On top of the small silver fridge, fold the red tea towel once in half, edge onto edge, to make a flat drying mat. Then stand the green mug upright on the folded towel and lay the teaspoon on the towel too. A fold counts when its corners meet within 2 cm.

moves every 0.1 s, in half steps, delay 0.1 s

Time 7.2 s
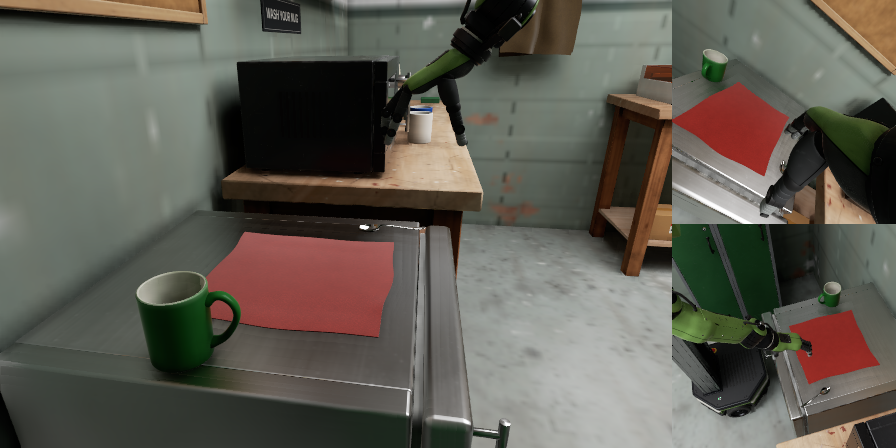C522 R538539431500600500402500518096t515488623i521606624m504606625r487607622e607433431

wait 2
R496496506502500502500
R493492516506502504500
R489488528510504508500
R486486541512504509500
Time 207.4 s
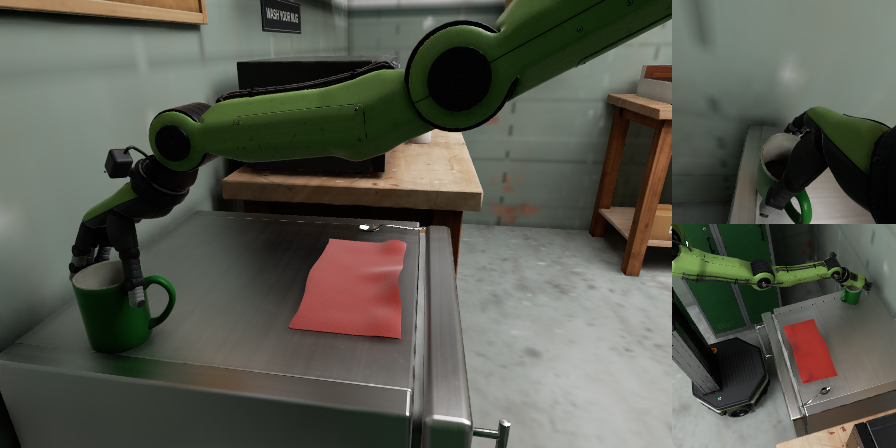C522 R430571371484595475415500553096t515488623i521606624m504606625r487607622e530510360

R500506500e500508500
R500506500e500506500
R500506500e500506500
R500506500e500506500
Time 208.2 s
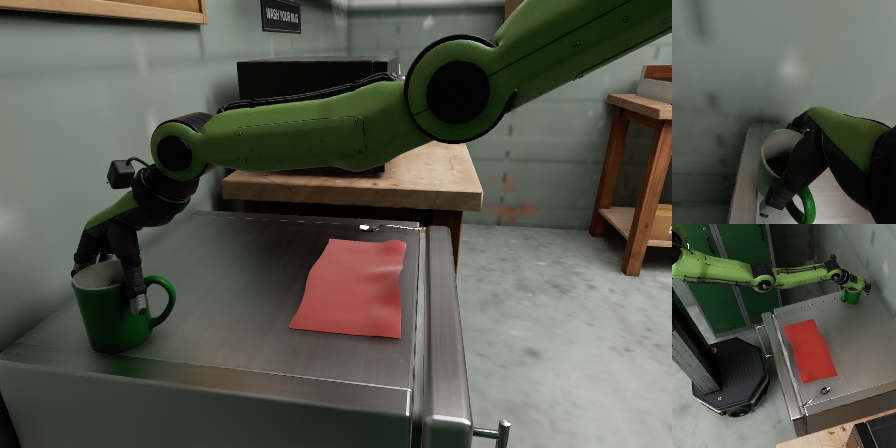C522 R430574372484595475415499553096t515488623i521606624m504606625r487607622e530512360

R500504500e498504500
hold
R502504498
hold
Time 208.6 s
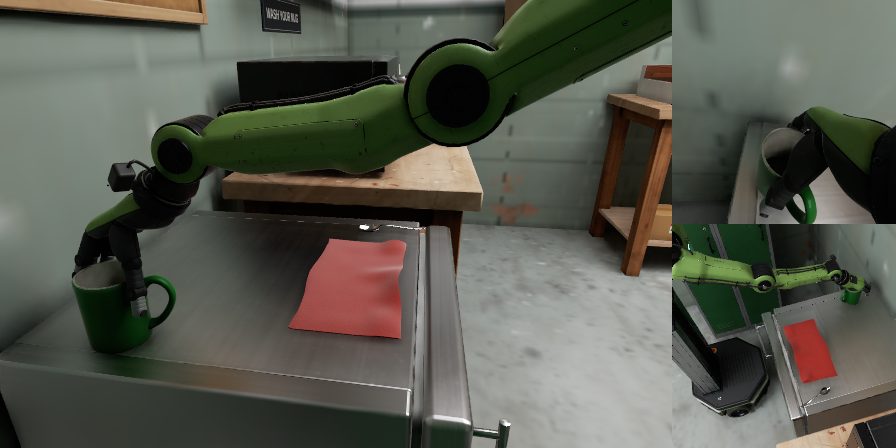C522 R430574372484595475415500553096t515488623i521606624m504606625r487607622e530513360

hold
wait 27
Rt500509501i500491501m500495500r500495500
hold
Rt500508501i500492501m500495500
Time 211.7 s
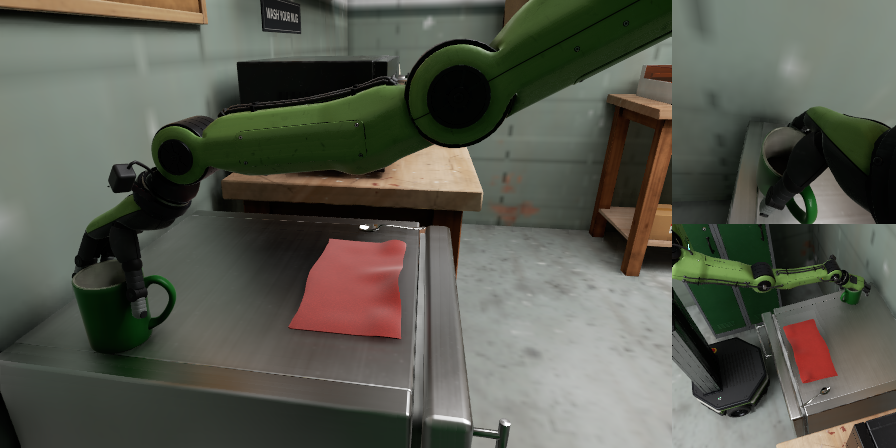C522 R430575371484595475415500553096t515490623i521603625m504605625r487605622e530513360

Rt500506500i500494500m500495500r500497499
Rt500506500i500494500m500495500r500496499
Rt500506500i500495500m500495500r500496500
Rt500506500i500494500m500495500r500494500
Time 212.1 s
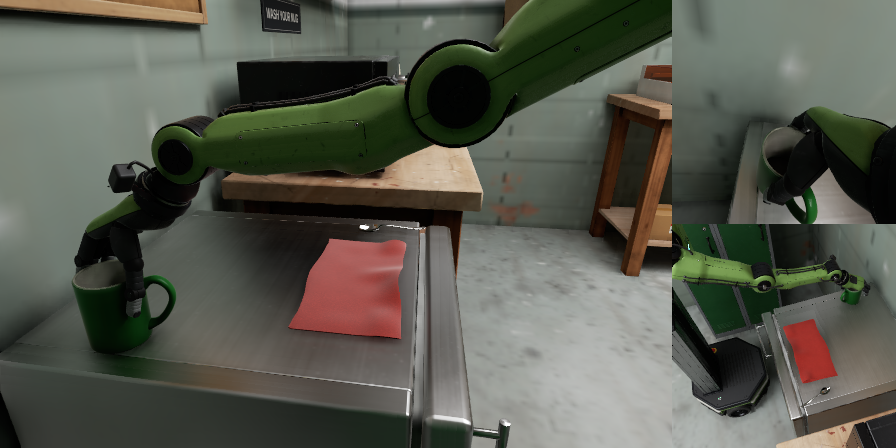C522 R430575371484595475415500553080t515500624i521592625m504598625r487599621e530513360

Rt500501500i500499500m500495500r500494500
Rm500495500r500495500
R500498500m500495500r500495500
Rt500503500i499498500m500499500r500494500
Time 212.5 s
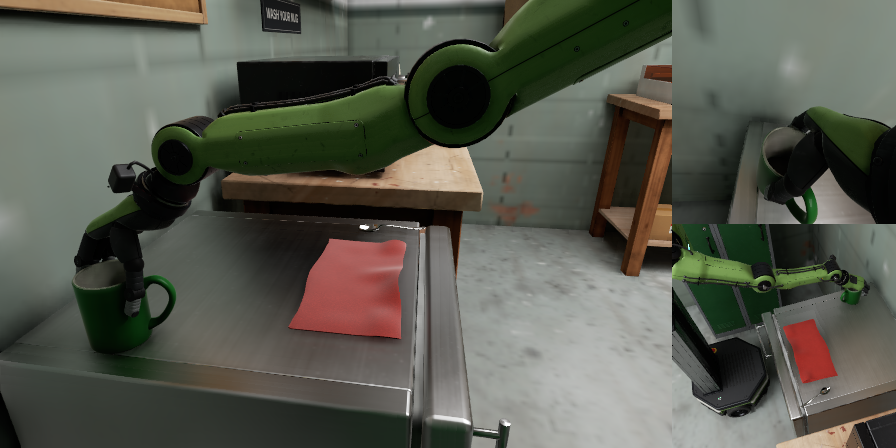C522 R430575371484595475415500553075t515502624i522592625m504593625r487592621e530513360

Rt500516500i499491500m500497500r500495500
Rt501528498i499484500m500493500
Rt502535496i500480499m500490499
Rr500495500
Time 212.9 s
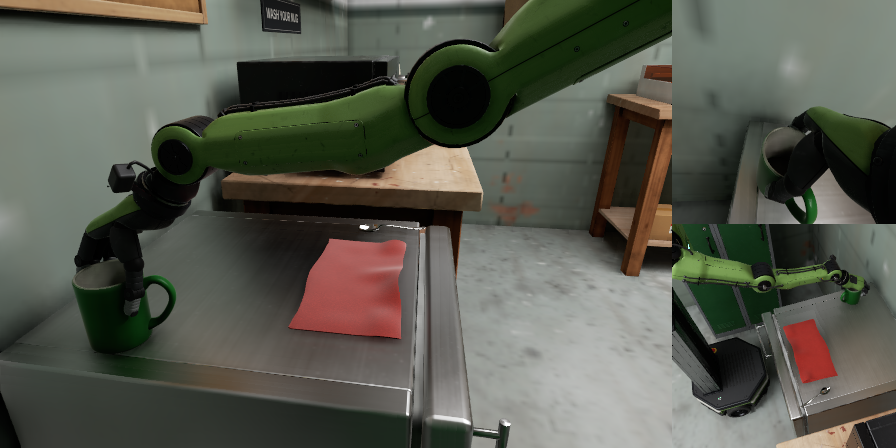C522 R430574371484595475415500553072t515504624i521591625m504592625r487587621e530513360

Rt501534495i499478499m500488499
R500496500
R500494500r501495500
R500492500
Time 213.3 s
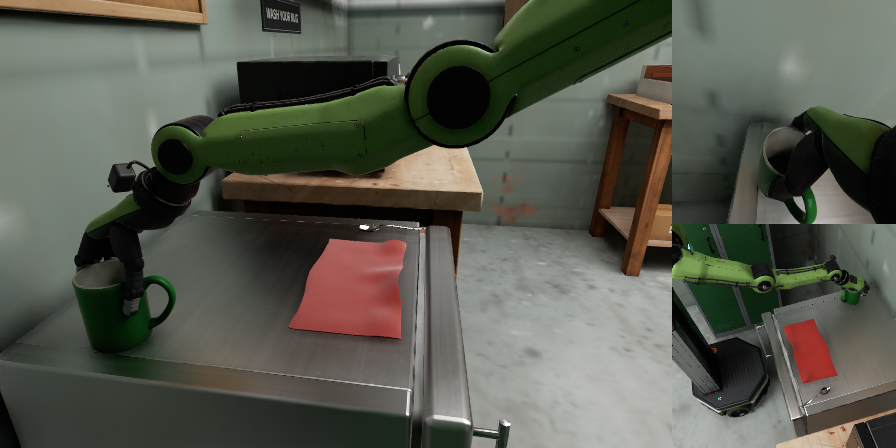C522 R430574371484595475415500553071t516505624i521590625m504591625r487586622e530513360

R500488500500500500500
R500484500
R500480500
R500478500
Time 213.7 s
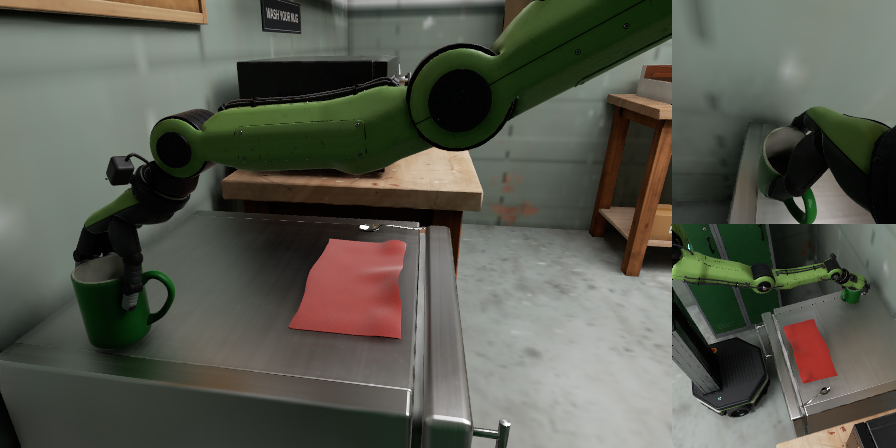C522 R430572372484595475415500553071t516505624i521590625m504591625r487586622e531514360

R500480500
R500484500
R502488500
R502492500
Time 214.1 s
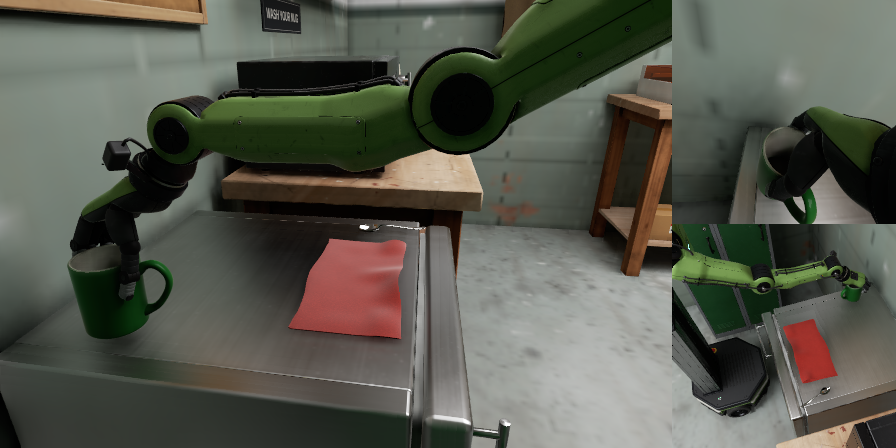C522 R430569372484595475415500553071t516505624i521590625m504591625r487586622e531515360

hold
hold
hold
R504496500
R510494502
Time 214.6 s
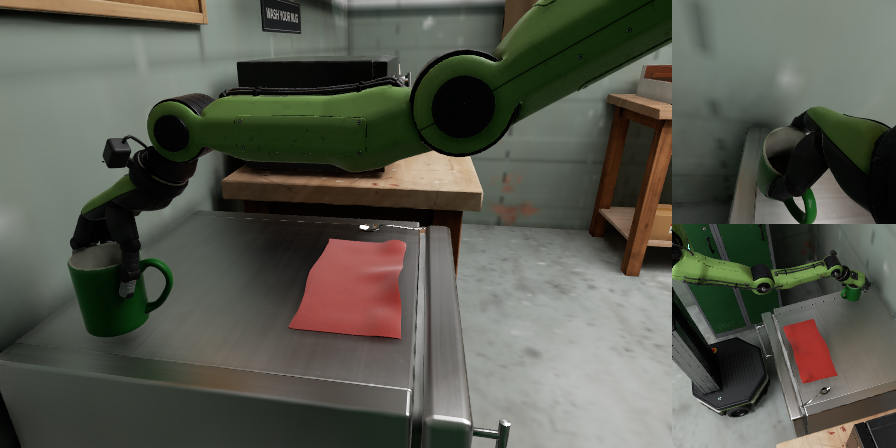C522 R430568372484595475415500553071t516505624i521590625m504591625r487586622e532515360

R516494503500502500500
R520492505
R524492505500502500500
R528490507500504500500
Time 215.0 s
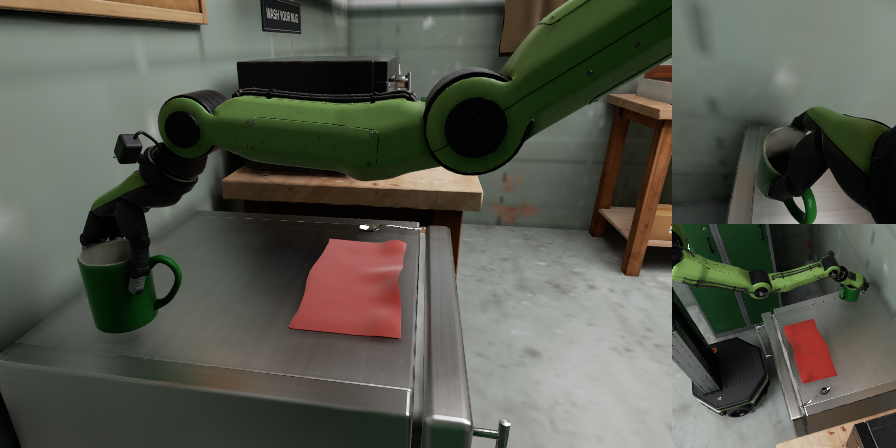C522 R434567372484595475416500554071t516505624i521590625m504591625r487586622e535520360

R532488509
R536488508500504498500
R540490508500504498500t500534495m501489499r500495500
R542490510500506500500
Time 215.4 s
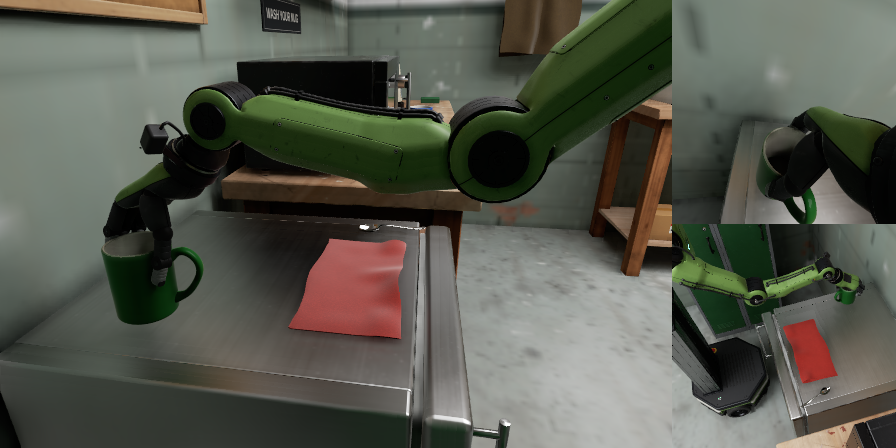C522 R442565374483596476418500557071t516505624i521590625m504591625r487586622e543529360

R545492512500506500500
R547492512500506500500
R551496514500508500500
R553498514500508500500
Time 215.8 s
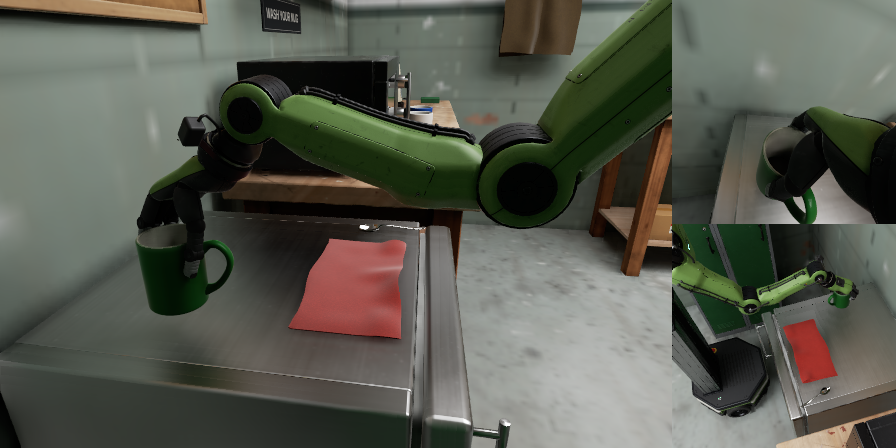C522 R450564377482595476420500560071t515505624i521590625m504591625r487586622e549534361

R553498514500508498500
R553496514500508498500
R555494514500510500500
R557496514500510500500
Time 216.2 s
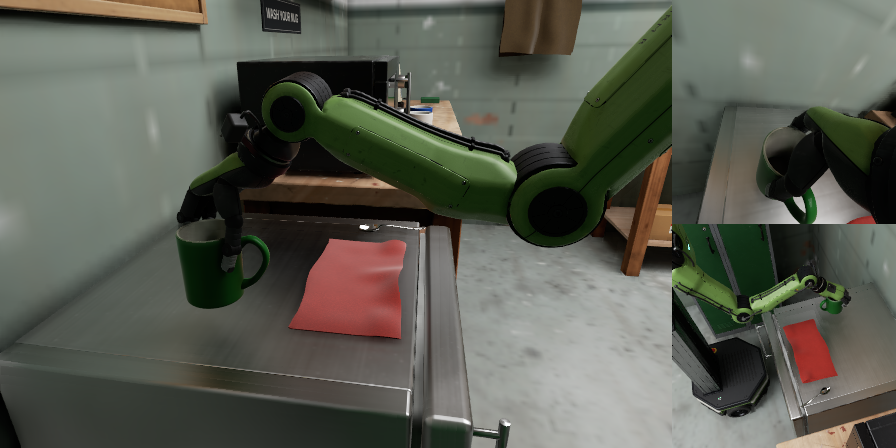C522 R462564380480595478424500565071t515505624i521590625m504591625r487586622e558540363

R555496516500510498500
R553498516500510498500
R553498516500510500500
R555498514500510500500
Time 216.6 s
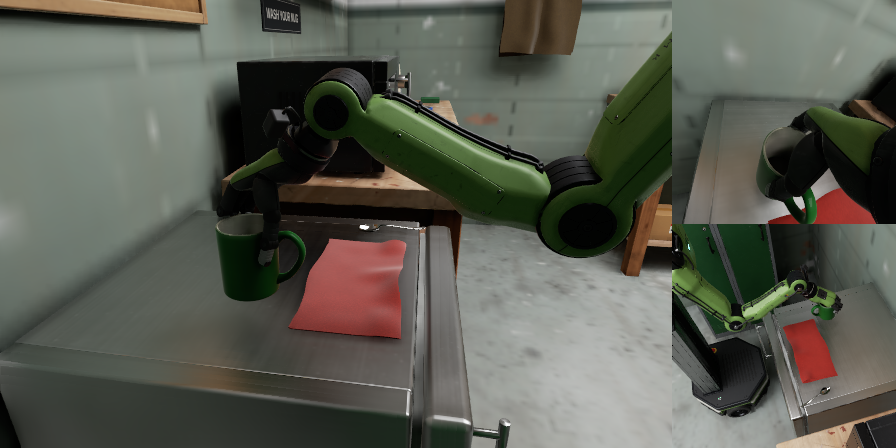C522 R475564384479595479430500572071t515505624i521590625m504591625r487586622e570545366

R555498514500510500500
R553498514500510498500
R551498512500510498500
R549500512500510500500
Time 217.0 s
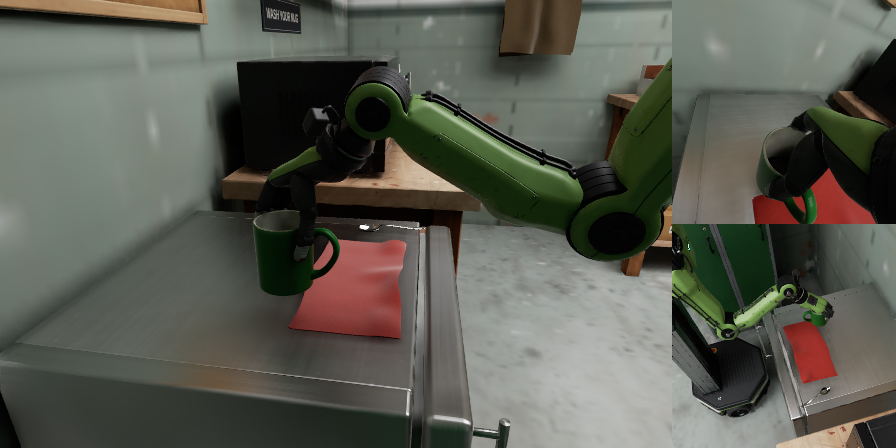C522 R484563387477596481435500576071t515505624i521590625m504591625r487586622e578547369

R549502512500510500500
R547504512500510500500
R542504510500508500500
R536506508500506498500
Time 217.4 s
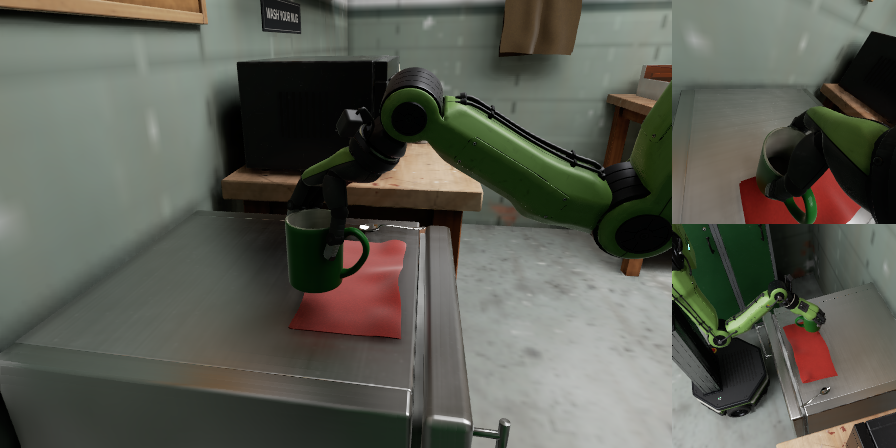C522 R494564389476595483441499581071t515505624i521590625m504591625r487586622e588549372

R532508507500506498500
R528510507500506500500
R522512505
R516514503
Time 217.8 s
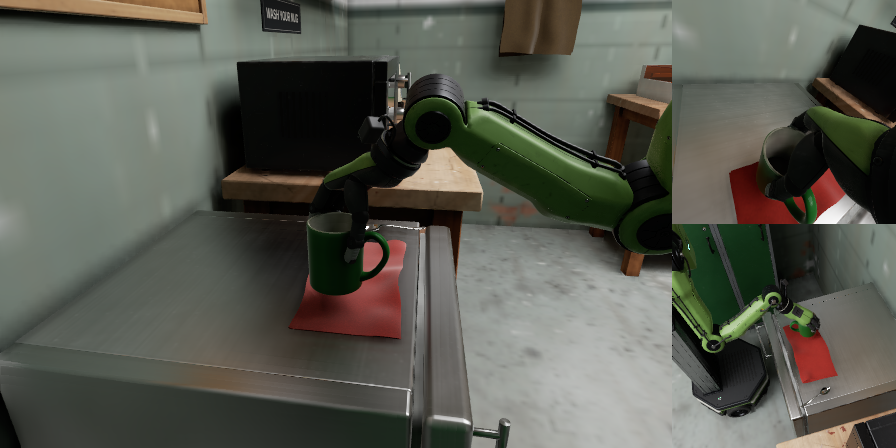C522 R501567391475595484445500583071t515505624i521590625m504591625r487586622e595549375

R512512501
R508508500
R504502500
hold
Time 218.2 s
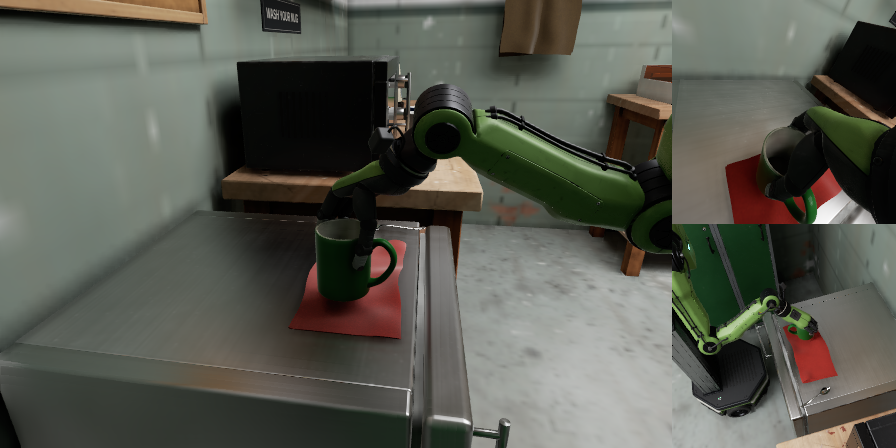C522 R503569391475596484445499583071t515505624i521590625m504591625r487586622e599549376

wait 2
R502500498
R502504498
R502508498
R502508498
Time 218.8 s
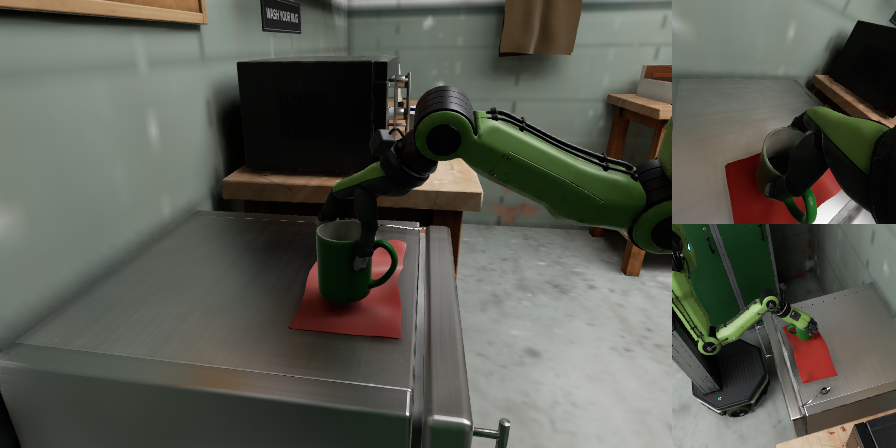C522 R503570391475596484445500583071t515505624i521590625m504591625r487586622e600549375

R502506498
R500506498t499534495r502495500
R500504500
R500504500500498500500
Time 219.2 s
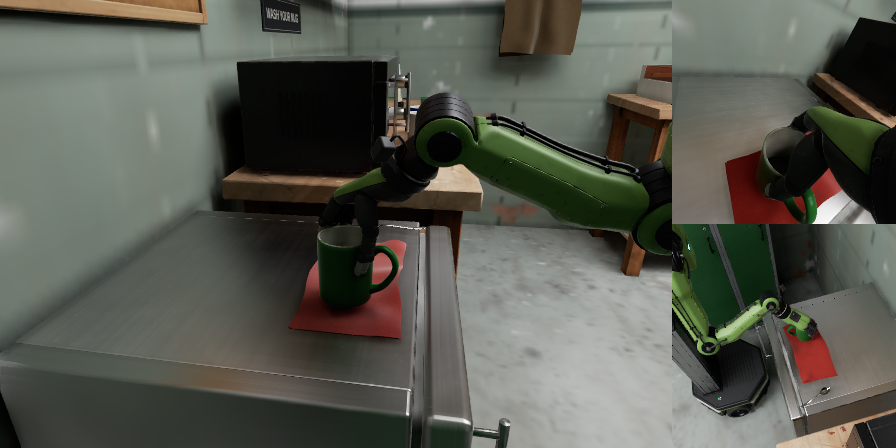C522 R504572391475595484444500583071t514505624i521590625m504591625r487586622e600549375

R500504500
R500504498
R502502498
R502502500
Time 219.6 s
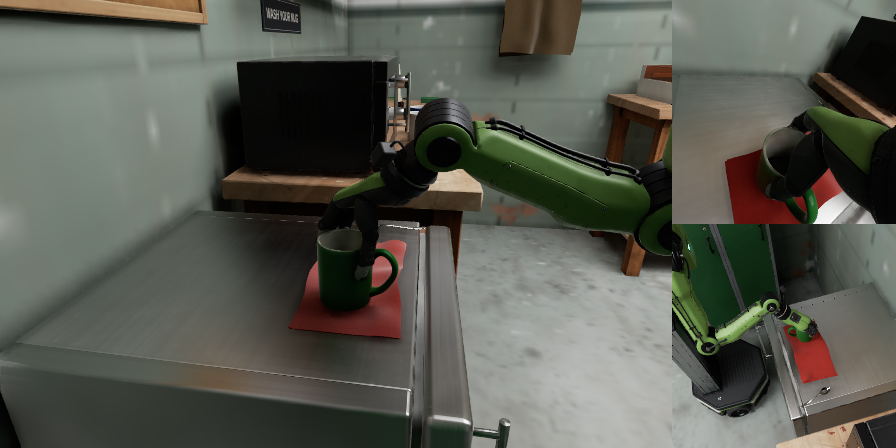C522 R503573391475595484444500583071t514505624i521590625m504591625r487586622e601549375

R500502500t502534495r501495499
R500502500
R500502500
R500504500
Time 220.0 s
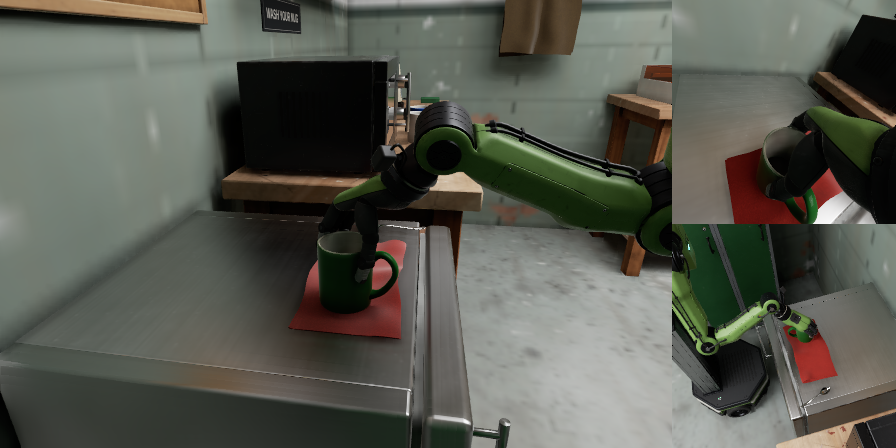C522 R504574391475595483444500583071t514505624i521590625m504591625r487586621e601549375

hold
R500498500
R500498500
hold
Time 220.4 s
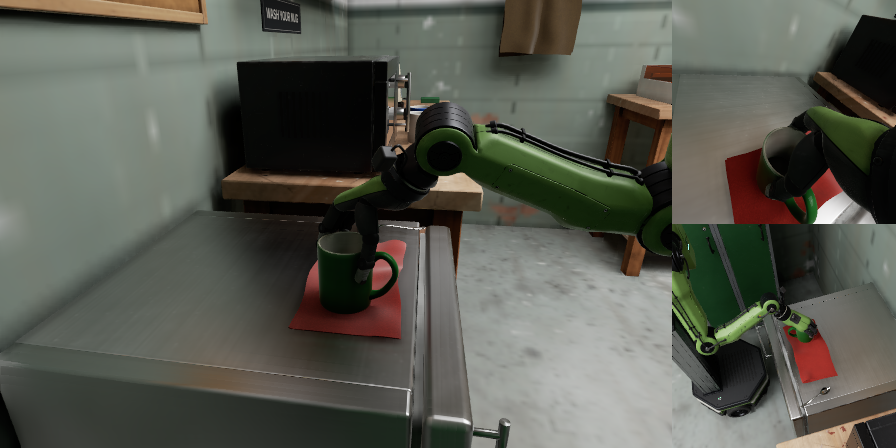C522 R504574391475595483444500583071t515505624i521590625m504591625r487586621e601549375

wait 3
Rt501529497i499482500m500490500r500496500
R500502498t500512500i500493500m500496500r500498500
Rt500499500i500501500m500501500r500501500
Rt500498500i500502500m500502500r500502500
Rt500497500i500503500m500503500r500503500
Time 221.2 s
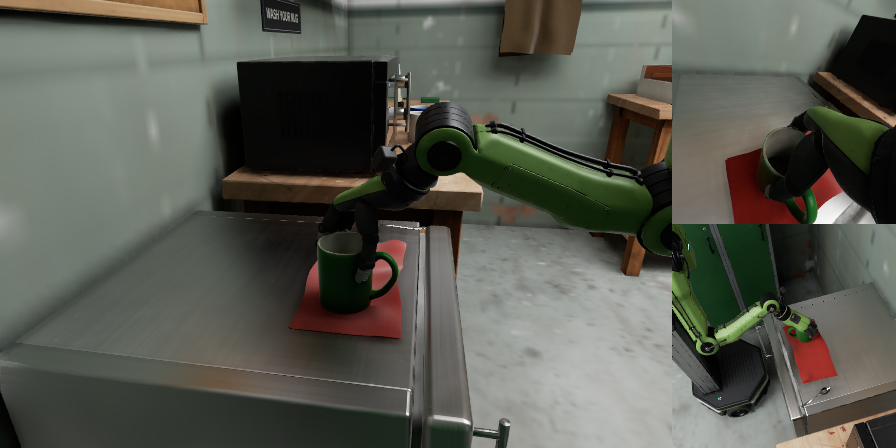C522 R504574391475595483444500583076t515502624i522592625m504593625r487588621e601549375

R500502500t500497500i500504500m500504500r500504500
Rt500490500i500509500m500509500r501511500
Rt501486499i499513499m500511500r501515500
Ri499509499m500509500
Rr500507500
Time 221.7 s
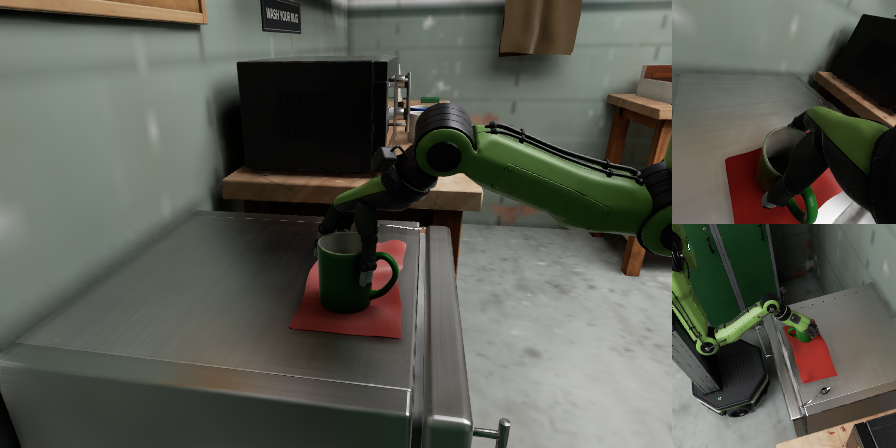C522 R504574391475595483444500583095t515492624i522602625m504602625r488599622e601549375

Rt500499500r500504500
R500492500e500492500
R500480500e500480500
R500464500t500501500e500466500
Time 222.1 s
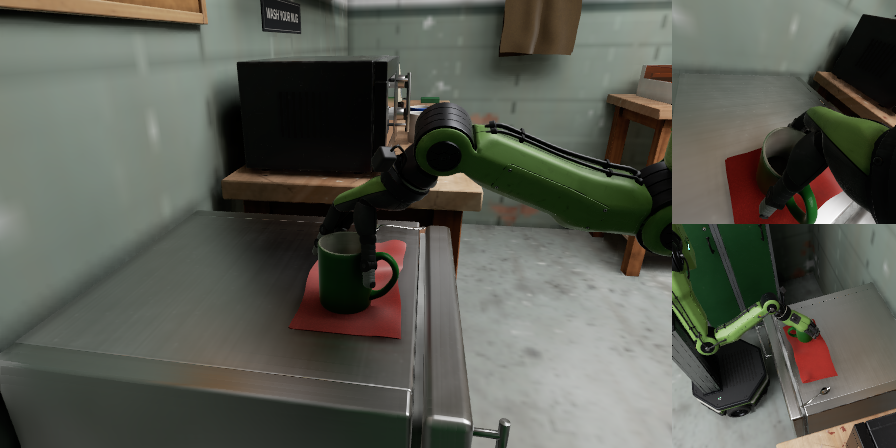C522 R504574391475595483444500583096t515487623i521606624m504606625r488607621e601549375

R500452500e498458500
R500446500e498454502
R500448500e498454502
R500452500e500456500
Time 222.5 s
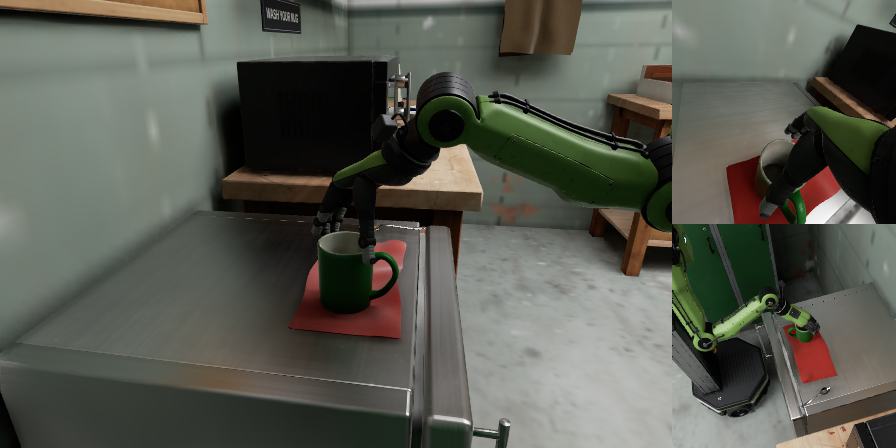C522 R504564391475595484444500583096t515488623i521606624m504606625r488607621e601540375

R500454500e500456500
R500454500e500456500
R500456500e500456500
R500458500e500456500
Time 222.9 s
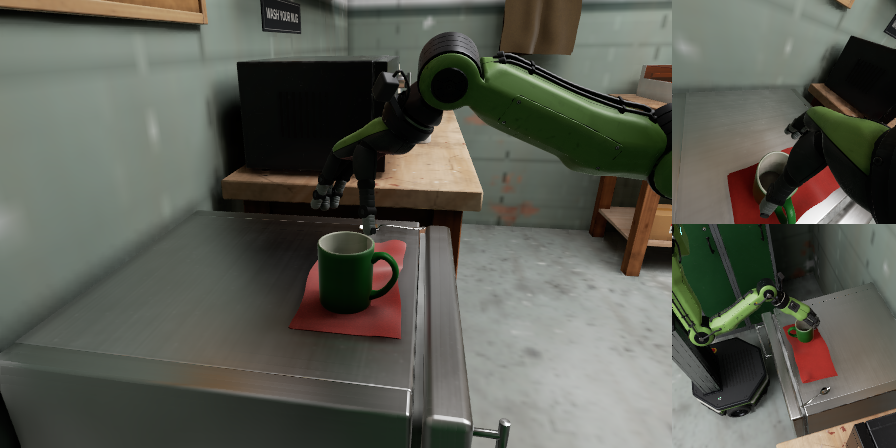C522 R504553391475596484444500583096t515488623i521606624m504606625r488607621e601528375

R500466500e502458498
R500478500e504466498
hold
hold
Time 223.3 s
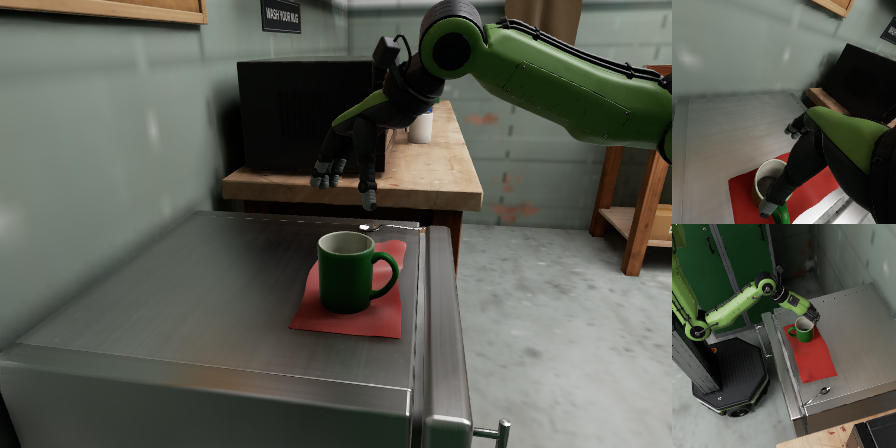C522 R504547391475595483444500583096t515488623i521606624m504606625r488607621e601521375

hold
hold
hold
hold
Ri499500500m500487500r500495501
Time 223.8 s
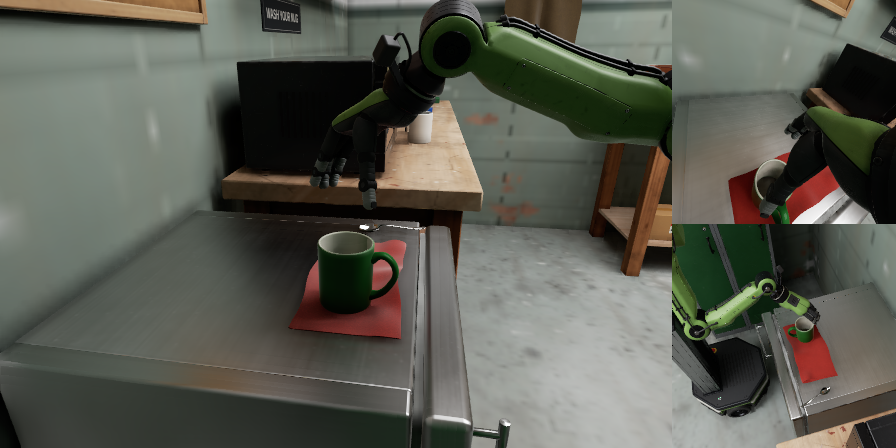C522 R504547391475595483444500583096t515488623i521606624m504606625r488607621e601522375

Ri497500500m500461491r499472499
Ri495500499m501444468r501440478
Rm502454454r502442452
Rm502477460r503466449
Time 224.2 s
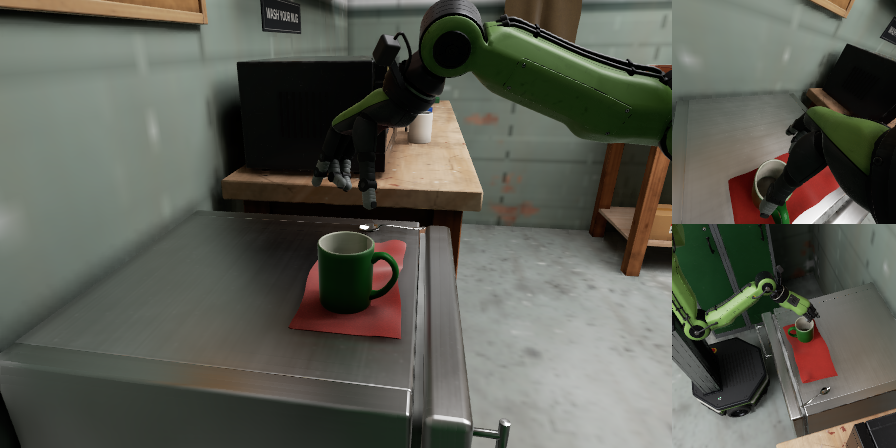C522 R504547391475595483444500583073t515488623i517603625m505549595r489548599e601522375

Rm501494480
Rm501499493
Rm500500498r500500496
R502500504t500510501i499495500
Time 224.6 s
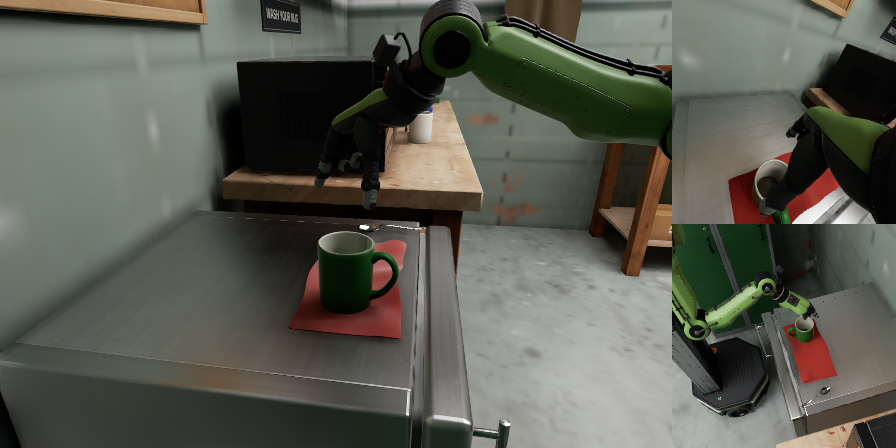C522 R504547391475595483444500583070t515488623i516602625m506543575r490540567e601522375

R505502516502502498500t500516501i499489501
R509504528504504496500t500516496i500491500
R512506536504506496500t500514490
R514508537506508496500t501513484i500494491
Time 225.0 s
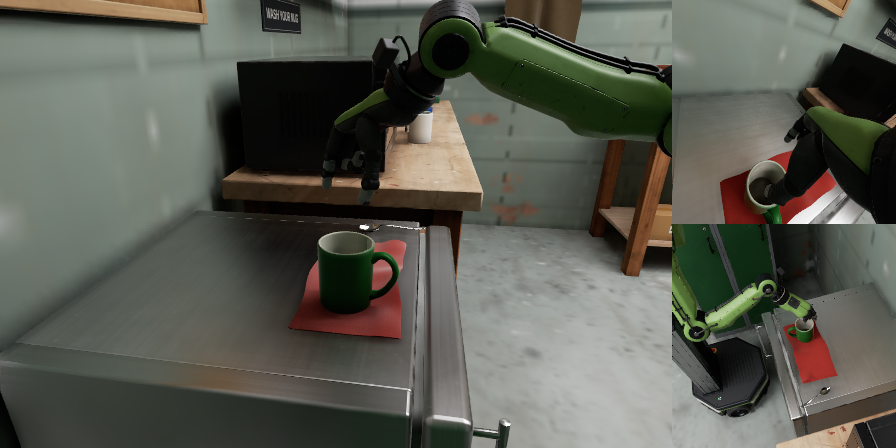C522 R505548396477596486446499584045t515507620i515590626m506544574r490540566e602520378

R514508539506508496500t501511487i500490485
R514510541506508496500t501512492i501489483
R514510543506508496500t501511497i501491489
R516510545506508496500t501512499i501490496
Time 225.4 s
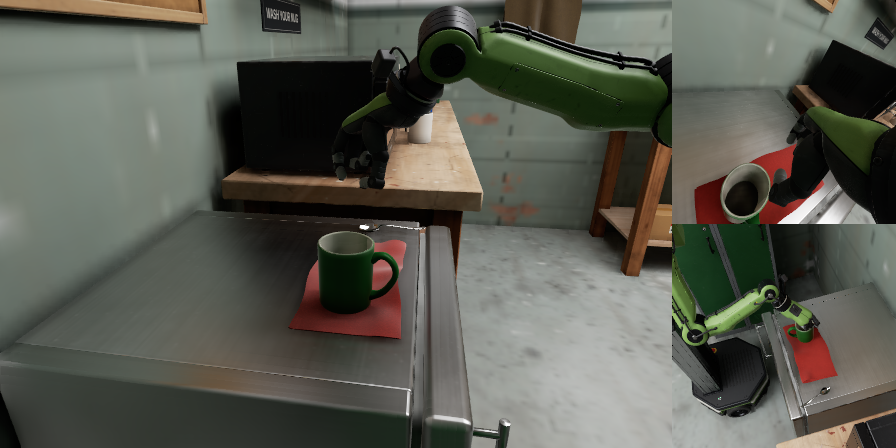C522 R508550404479597491450498587025t517520607i516578610m506544574r490540566e603519382

R516510545506508496500i501490499
R516512545506508496500t500499500i500499500
R516512549506508496500t500498498i501497498m500500498r500501498
R518512549506508498500t500497500i501495500m500501500r500501500
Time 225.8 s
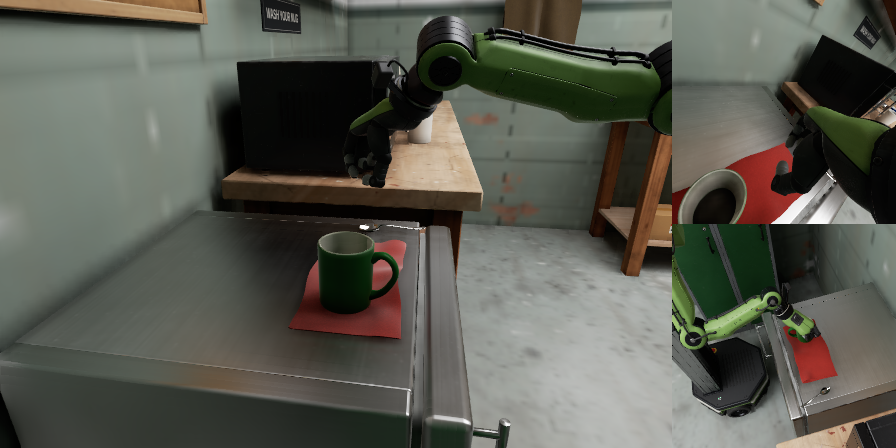C522 R511552414482598496455496589014t517528607i517570608m506543574r490540566e605516387

R518514551506508496500t500501500i500496500m500500501
R520516551506510496500t500503501i500496501m500500501r500500501
R518516551504510496500t500503499i500497499
R520518549504508496500t500499500i500499500
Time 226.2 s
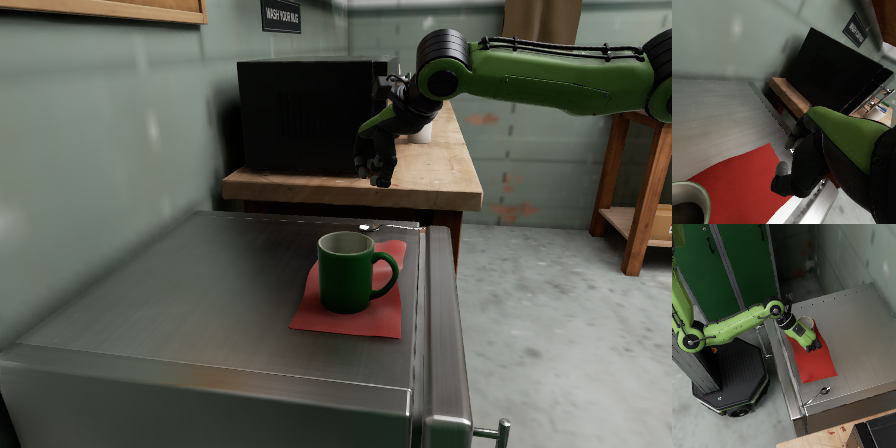C522 R516556426485599501462493592010t517529606i518564607m506544574r490541566e607512393

R518518549504508496500t500501499i500497499
R518520551504508496500t501508497i502492497m500500497r500500497
R516520551504508496500t500501500i500500501m500500501r500499500
R516522551504508496500t500499501m500500501r500500501
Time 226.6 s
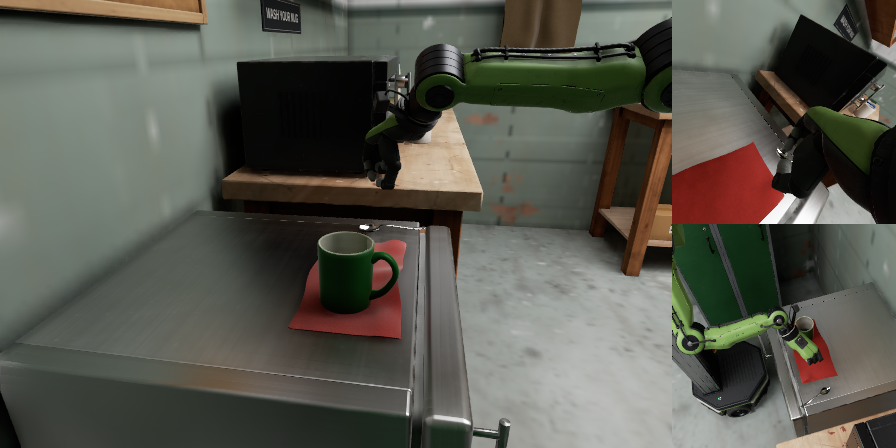C522 R519560435487599504467492594004t518533604i519559606m506544573r490541565e607510396

R516522549502510498500t500497502
R518522547502510498500
R518524543502508496500
R518528541502506496500
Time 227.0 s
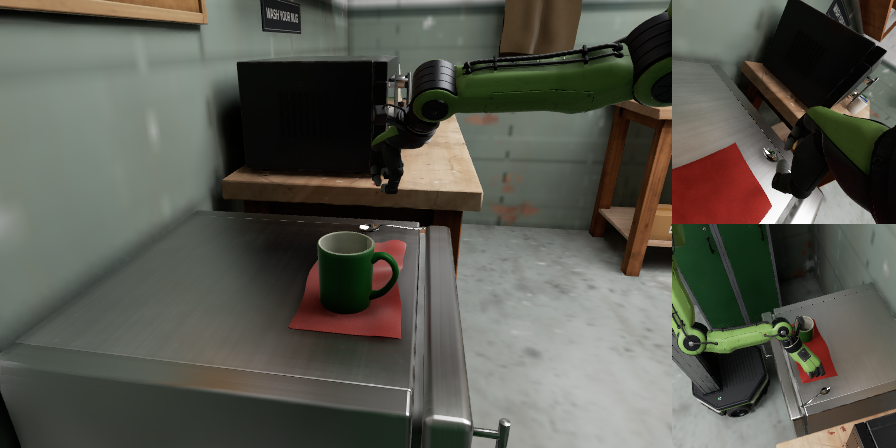C522 R523565446490599506473491596008t518530606i518564608m506544574r490541566e606509398

R518528541500508496500
R518528541500508498500
R516530539500508498500
R514530535498506498500
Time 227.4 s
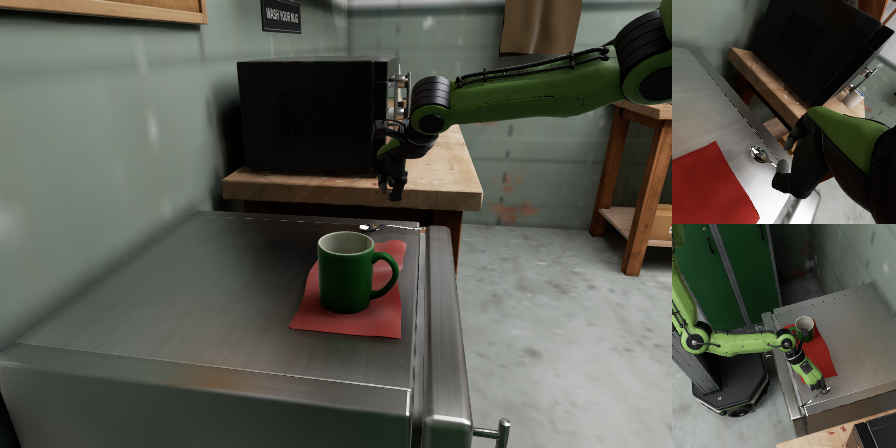C522 R526572454493600506478492597008t518530606i518564608m506544574r490541566e603508399

R511534528498506498500
R509536522496506498500
R509536514496504498500
R506528510496504498500
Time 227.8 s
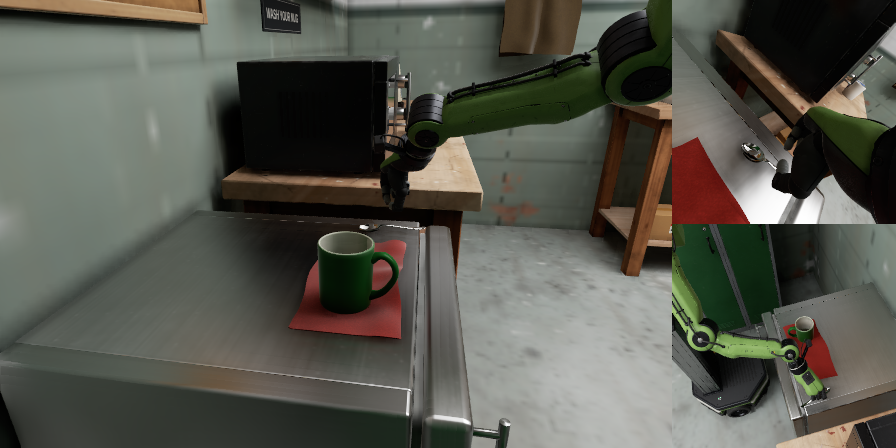C522 R528580460495600504482495598008t518530606i518564608m506544574r490541566e598508399

R504516504498502500500
hold
hold
hold
